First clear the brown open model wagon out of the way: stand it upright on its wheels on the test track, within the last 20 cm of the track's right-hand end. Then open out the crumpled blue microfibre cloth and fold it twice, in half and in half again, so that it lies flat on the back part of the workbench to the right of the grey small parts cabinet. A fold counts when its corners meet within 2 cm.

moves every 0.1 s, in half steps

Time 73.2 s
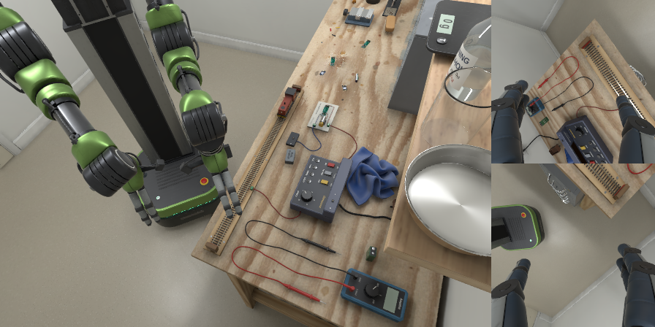C556 R413681350500600500533500405126t500425646i512574647m488574647e366597397 L467680346515588455471548583126t500575645i512426647m488426647e435630439

R492496506 L497498503t500499500i500501500m500501500
R491496505 L513480494496508495500t500491500i500509500m500509500
R487496500500502500500 L536454480489522491500t500488500i500512500m500512500
R478496493500504500500 L556430470486532486500t500489500i500511500m500511500
R467496483500506500500 L563420470486538483500t500489500i500511500m500511500
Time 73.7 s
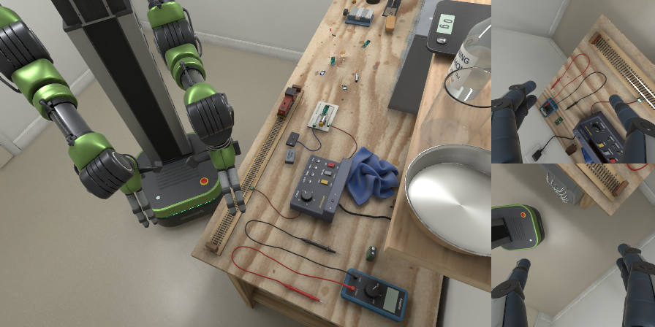C556 R412681348500600500531500405126t500425646i512574647m488574647e366596396 L474672342514584447486554583107t500563646i512438647m488438647e438629438

R457496474500510500500e474504485 L566418475489538481500t500489500i500511500m500511500
R447496469499512498500e470510481 L566416478490538479500t500489500i500511500m500511500
R438496464500514500500e463506479 L566416485492538478500t500489500i500511500m500511500
R431496459500514500500e462496474 L568414490493538477500t500489500i500511500m500511500
R425496459500516500500e461496473 L567418498496538477500t500489500i500511500m500511500
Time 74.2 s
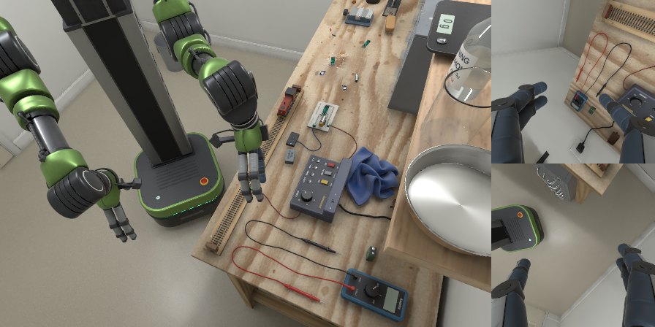C556 R400681339500600500522501402126t500425646i512574647m488574647e359597391 L490653338509578438520559578074t500546646i512455647m488455647e445623434

R425496459500516500500e458492475 L568418503498538476500t500489500i500511500m500511500
R426496463500514500500e459492477 L569418507501536473500t500489500i500512500m500512500
R429496469500514500500e462492477 L568418515504534473500t500488500i500512500m500512500
R435494474500512500500e465490480 L569416520507534471500t500488500i500512500m500512500
R443494480500512500500e470488483 L569418525509534471500t500487500i500513500m500513500
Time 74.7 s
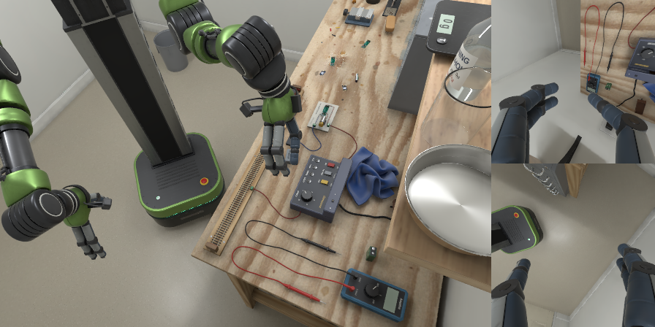C556 R385681329500600501511501401126t500425646i512574647m488574647e350597386 L506635340507578438553550569041t500529646i512472647m488472647e452616432

R456496488498508501500 L570420533512532471500t500487500i500513500m500513500
R468496493498506501500 L571420537512530471500t500495499i500504499m500504499
R480496501 L570422543515530471500t500487495i500510497m500510497
L571420547518528472500t500495499i500504499m500504499
L569420554522526471500t500488496i500510497m500510497
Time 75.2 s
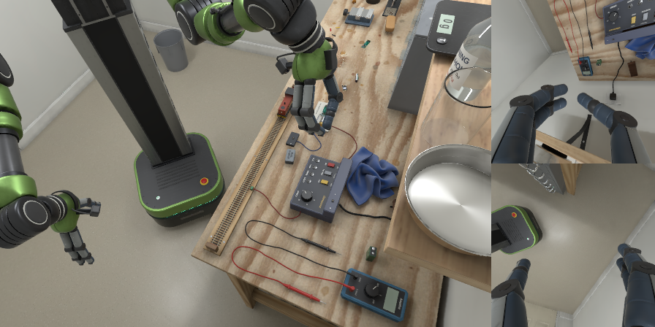C556 R380681327499600500507500400126t500425646i512574647m488574647e347596384 L523618349511583446577528558014t500515644i512484645m488484645e460609432

L571420558522524471500t500503502i500499501m500499501
L569420562525524471500t500496499i500504499m500504499
L568418568528522471500t500506503i500496502m500496502
L565418573529520473500
L562420576530516474500t500505502
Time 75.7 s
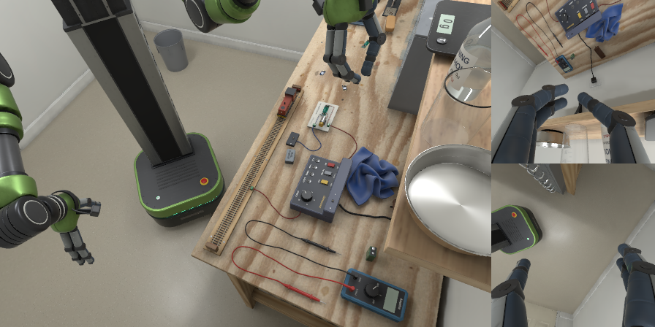C556 R380681327499600500507500400126t500425646i512574647m488574647e347597384 L539600364521590461589498545015t500516645i512484646m488484646e467602432

L562420579532516476500
L560420580532514476500
L544436565526510481500
L522464539
L505486515506502495500
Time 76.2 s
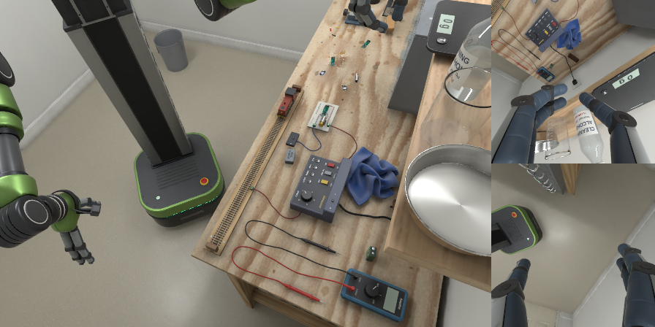C556 R380681327499600500507500400126t500425646i512574647m488574647e347597384 L550587378531592476591478535018t500518646i512483646m488483646e473596434

hold
hold
hold
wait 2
L494496502
L493496504
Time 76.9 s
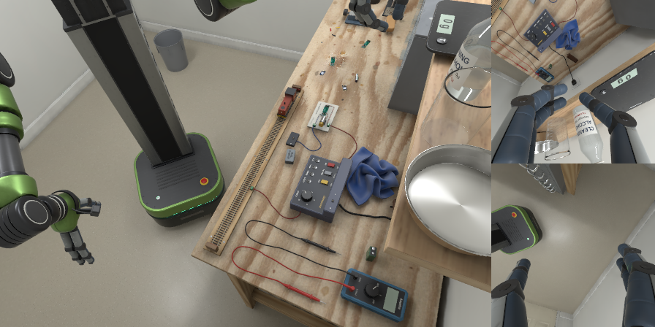C556 R380681327499600500507500400126t500425646i512574647m488574647e347597384 L550587378532592477591477535018t500518646i512483646m488483646e473596434

L493496504
hold
hold
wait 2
R494502508e497506503 L497502503
R494510508e498516501 L496510501e500508497
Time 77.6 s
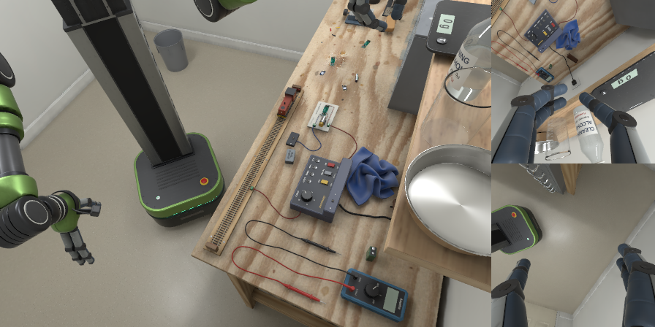C556 R380681327499600500507500400126t500425646i512574647m488574647e347597384 L550587378532592477591477535018t500518646i512483646m488483646e473596434

R494520508e497524500 L496520501e500518497
R495526507e499528498 L496528501e500526497
R495534507e499534498 L497536503e500534497
R495542507e499542498 L497544503e500542497
R495550507e500544497 L497552503e499548498
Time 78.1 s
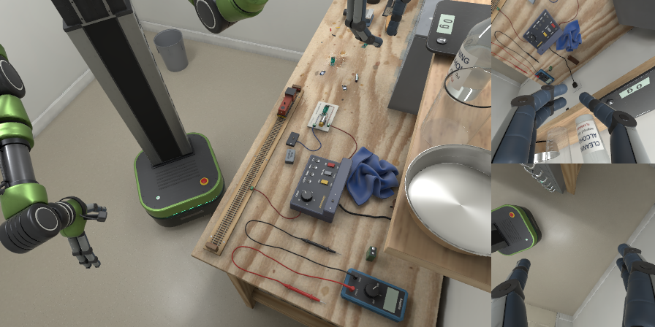C556 R380690327499600500507500400126t500425646i512574647m488574647e347605384 L550596378532592477591478535018t500518646i512483646m488483646e473604434

R494556508e500540494 L497558503e499554498
R495562507e500540494 L494564502e497558500
R495560507e500544497 L494560502e497556500
R495556507e499550498 L496556501e499552498
R495550507502500499500e500554500 L497550503e500548497
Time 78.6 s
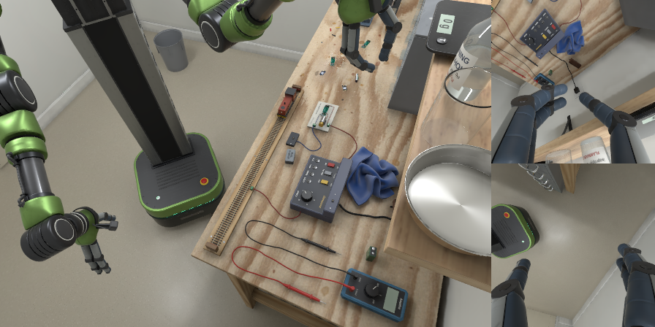C556 R380704327500600500507500400126t500425646i512574647m488574647e347616384 L550610378532592477591478535018t500518646i512483646m488483646e473617434

R495550507e498554501 L497552503e500550497
R495550507e498554501 L497552503e500550497
R495552507e500554500 L497552503e500550497
R495550507e500554500 L497552503e500550497
R495552507e500556500 L496552501e500550497
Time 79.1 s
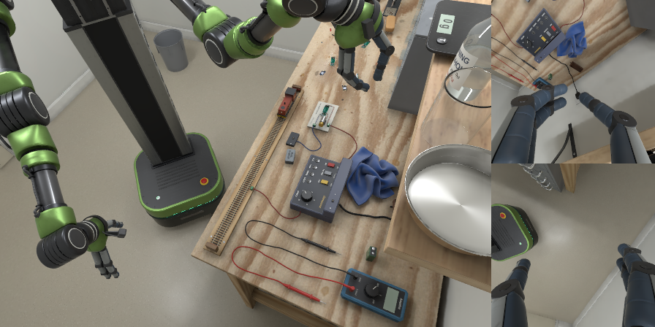C556 R380716327500600500507500400126t500425646i512574647m488574647e347628383 L550622378532592477591478535018t500518646i512483646m488483646e473630434

R495552507e500556500 L496552501e499550498
R495552507e500556500 L496552501e499550498
R495552507e500554500 L497552503e499550498
R495548507e500554500 L497550503e500548497
R495548507e500556500 L497550503e500548497
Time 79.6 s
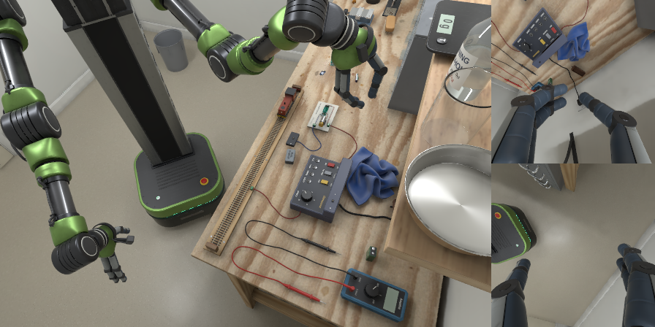C556 R380729327500600500507500400126t500425646i512574647m488574647e347641383 L550635378532592477591477535018t500518646i512483646m488483646e473642434

R495550507e500556500 L497550503e500550497
R495552507e500556500 L497552503e499550498
R495552507e500554500 L496552501e499550498
R497550505e500554500 L496552501e499550498
R497550505e500556500 L496550501e500550497
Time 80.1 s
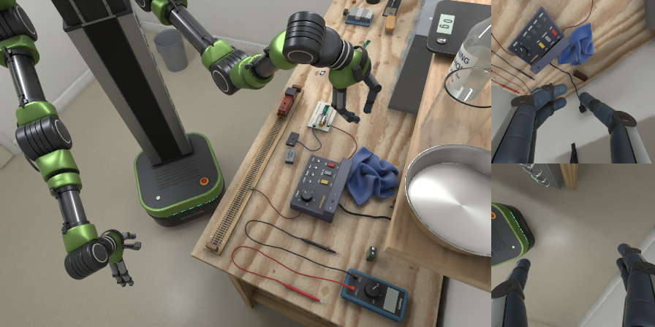C556 R380741327500600500507500400126t500425646i512574647m488574647e347653383 L550647378532592477591477535018t500518646i512483646m488483646e473655434

R497552505e500556500 L497552503e499550498
R495554507e500556500 L497554503e499552498
R495550507e500554500 L497552503e499550498
R495552507e500554500 L497552503e499552498
R497550505e500554500 L497550503e500550497
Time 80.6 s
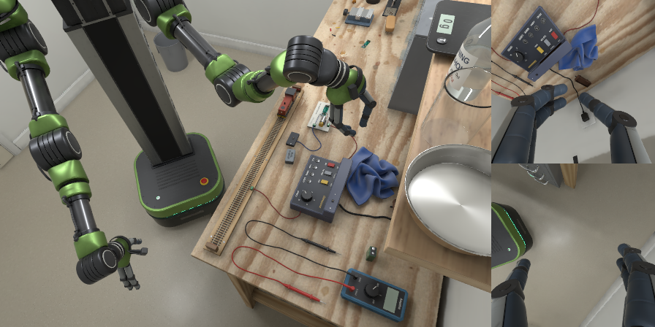C556 R380754327500600500507500400126t500425646i512574647m488574647e347665383 L550660378532592477591477535018t500518646i512483646m488483646e473667434

R497550505e498556501 L497552503e499550498
R495550504e498556501 L497552503e499550498
R495552507e498556501 L496552501e499550498
R495550507e500556500 L496550501e500548497
R497544505e500558503 L497544500e500546497
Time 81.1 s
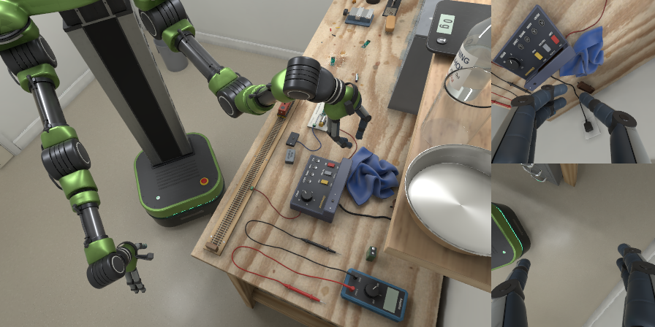C556 R380766327500600500507500400126t500425646i512574647m488574647e347678383 L550672378532592477591478535018t500518646i512483646m488483646e473680434

R497536505e498564504 L498536501e502538496
R497528505e498550504 L497528503e502530496
R495520507e498532501 L497520503e500520497
R495510507e500512500 L497512503
Re500504500
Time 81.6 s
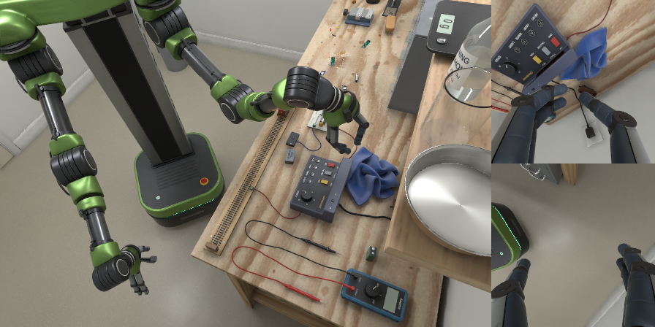C556 R380772327500600500507500400126t500425646i512574647m488574647e347688384 L550677378532592477591477535018t500518646i512483646m488483646e473687433

hold
hold
L520518480502514493500
L544536460501528486500
L562548447503536482500
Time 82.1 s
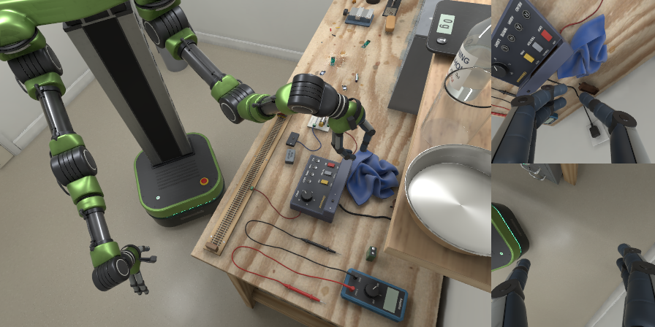C556 R380772327500600500507500400126t500425646i512574647m488574647e347689384 L555682373534591475593473525018t500518646i512483646m488483646e473687434

L565550444502540480500
L565552444502540477500
L563554444501540476500
L560560447500538479500
L558566451500536482500
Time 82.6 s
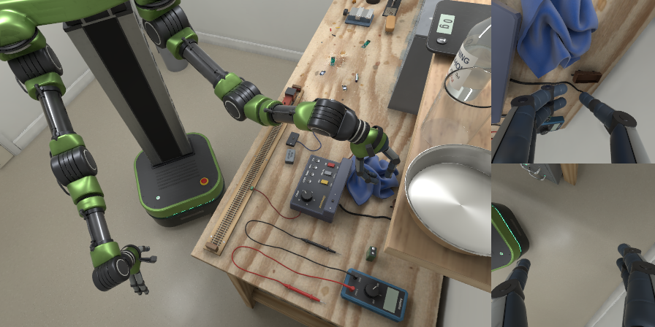C556 R380772327500600500507500400126t500425646i512574647m488574647e347689384 L570695360538586466591458496018t500518646i512483646m488483646e476687437

L555572453500534482500
L549574459499530483500
L530552474498520488500
hold
hold
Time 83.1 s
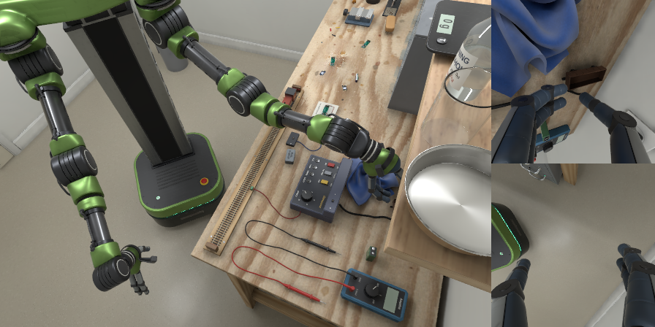C556 R380772327500600500507500400126t500425646i512574647m488574647e347689384 L579707353539583460585451481018t500518646i512483646m488483646e479683438

hold
hold
L503518497497504497500
L509536495495506497500
L512546495496506498500
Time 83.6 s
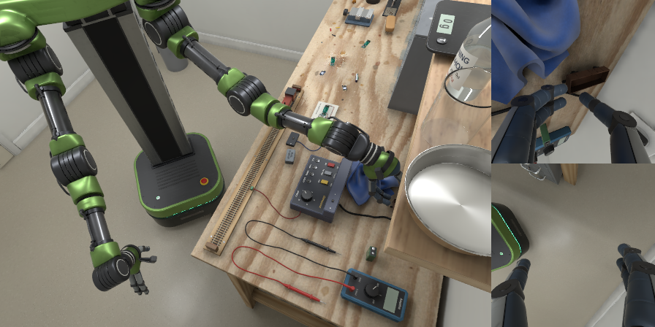C556 R380772327500600500507500400126t500425646i512574647m488574647e347689384 L580711352539581457584449480018t500518646i512483646m488483646e480683438

L510540497496506498500
L504532499
L498526501
hold
L495504504
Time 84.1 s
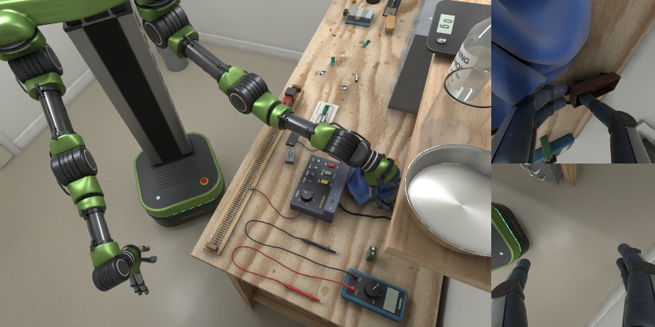C556 R380772327500600500507500400126t500425646i512574647m488574647e347689384 L582718351539581455583449479018t500518646i512483646m488483646e481681439

hold
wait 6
Lt500495500i500504500m500505500
hold
Lt500494500i500505500
Lt500494500i500505500m500505500
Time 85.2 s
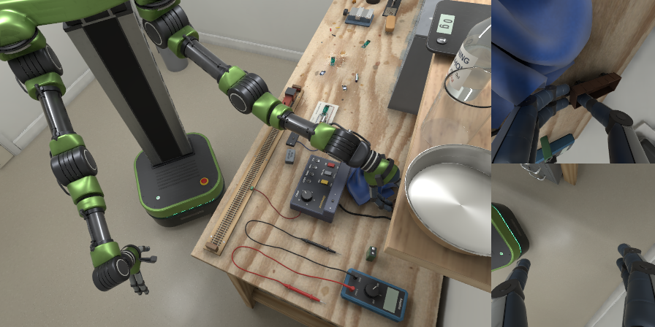C556 R380772327500600500507500400126t500425646i512574647m488574647e347689384 L582718351539581456583449479009t500513646i512487646m488487646e481681439

Lt500495500i500505500m500505500
Lt500499500i500505500m500505500
Li500500499m500505500
Li500499499m500505500
Lm500505500
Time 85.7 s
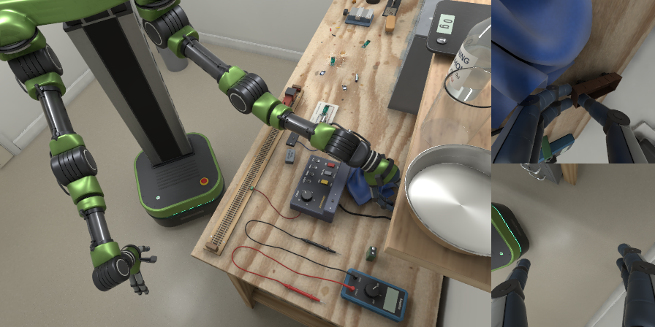C556 R380772327500600500507500400126t500425646i512574647m488574647e347689384 L582718351539581455583449479003t500511646i512489646m488494647e481681439

Lt500498499i500501500m500501500
Lt500493497i500504499m500503498
Lt500488495i500508497m500507496
Lt500486493i500510496m500510495
Lt500487494
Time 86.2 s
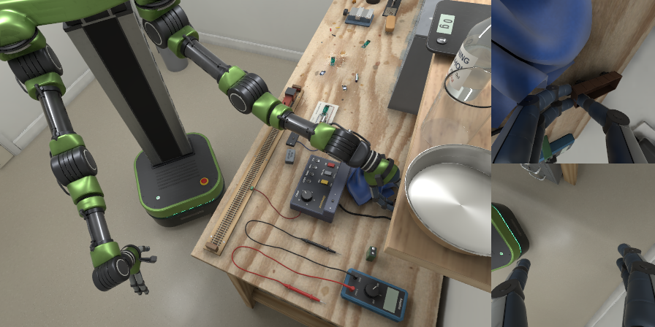C556 R380772327500600500507500400126t500425646i512574647m488574647e347689384 L582718351539581455583449479000t500509645i512490646m488495646e481681439

hold
hold
R497494505 L497494505
R497488505e502488499 L497488505e502488499
R497478505e502476499 L497478505e502476499
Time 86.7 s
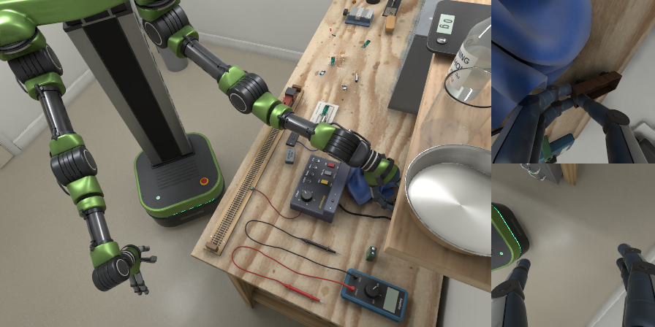C556 R380771327500600500507500400126t500425646i512574647m488574647e347688384 L582718351539581456583449479000t500509645i512490646m488495646e481681439

R495466507e502464499 L495464504e500464497
R495456507e498460501 L494452505e500454497
R494446508e498458501 L493442504e500448497
R494436508e502446499 L493434504e500442497
R494434508e502436496 L495432504e500440497
